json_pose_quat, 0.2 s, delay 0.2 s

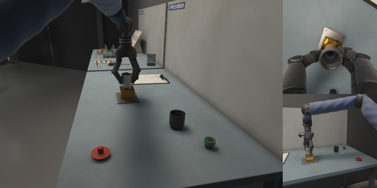R 682 -627 955, 0 0 -100, 66 -75 0, 38, tips 0 -31 176, 15 30 178, -15 29 178. Base. Camera -209 -893 1244, 91 19 -37, 21 -98 1
{"arm": {"position": [0.682, -0.627, 0.955], "rotation": [0.001, 0.936, 0.352, -0.001], "gripper": 0.038, "thumb": [0.000, -0.031, 0.176], "index": [0.015, 0.030, 0.178], "middle": [-0.015, 0.029, 0.178]}, "base": [0.000, 0.000, 0.000]}

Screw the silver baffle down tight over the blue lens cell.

{"arm": {"position": [0.681, -0.626, 0.956], "rotation": [0.000, 0.924, 0.382, -0.001], "gripper": 0.036, "thumb": [0.000, -0.032, 0.176], "index": [0.015, 0.031, 0.178], "middle": [-0.015, 0.030, 0.178]}}
